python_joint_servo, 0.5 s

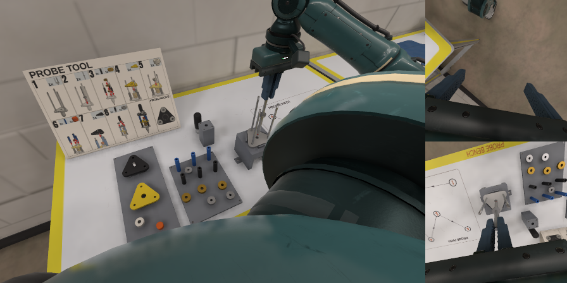R joints -32 74 53 119 88 -113 38, 293 -466 1065, 0 0 -100, 34 94 0, 7. L joints 87 96 -94 136 -95 85 -123, 278 361 982, 0 -1 -100, -29 96 0, 110. Torso joints 445. Base. Head -45 49. Camera 85 -55 1370, 47 -47 -75, -70 -71 0
right.servo_j([-0.566, 1.298, 0.921, 2.078, 1.529, -1.975, 0.656])
right.gripper.move(0.007)
left.servo_j([1.520, 1.677, -1.644, 2.375, -1.653, 1.477, -2.145])
left.gripper.move(0.110)
torso.move(0.445)
base.move(0.000, 0.000, 0.000)
head.move(-0.781, 0.848)

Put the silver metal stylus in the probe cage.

right.servo_j([-0.625, 1.288, 0.935, 2.084, 1.510, -1.934, 0.646])
right.gripper.move(0.000)
left.servo_j([1.521, 1.677, -1.644, 2.375, -1.652, 1.478, -2.146])
